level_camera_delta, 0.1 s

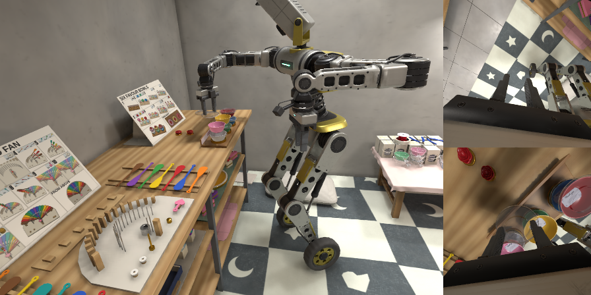R -101 410 1327, 0 100 1, 74 0 67, 53. L 226 386 786, 0 100 0, -10 0 100, 32. Base. Camera 552, -4 43 90, 100 9 0

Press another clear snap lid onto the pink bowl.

R518501449499500500492 L500501500 B500500500
